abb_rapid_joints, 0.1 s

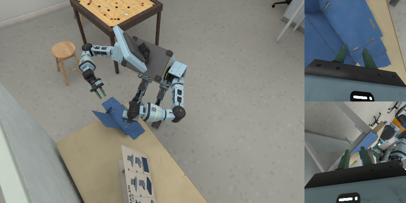R joints 66 78 -32 129 111 -45 2, 454 -216 873, 31 79 -53, -63 59 50, 33. L joints 123 30 -71 93 -87 92 -94, 561 94 909, 6 -28 -96, -38 88 -28, 47. Torso joints 280. Base. Camera 1119 544 2251, -50 -23 -83, -48 88 4
T_ROB_R: MoveAbsJ [65.9,77.7,-31.8,128.7,110.6,-44.8,1.7], vmax, fine, tool0;
T_ROB_R: g_MoveTo 33.0;
T_ROB_L: MoveAbsJ [122.7,30.4,-70.7,93.1,-86.6,92.4,-94.5], vmax, fine, tool0;
T_ROB_L: g_MoveTo 46.8;
Set_torso [279.7];
Set_base [0.0,0.0,0.0];

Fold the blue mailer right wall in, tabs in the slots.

T_ROB_R: MoveAbsJ [64.5,79.1,-32.4,129.7,110.6,-41.6,7.9], vmax, fine, tool0;
T_ROB_L: MoveAbsJ [122.5,28.8,-69.8,87.1,-82.9,93.9,-91.6], vmax, fine, tool0;
Set_base [0.0,0.2,0.0];
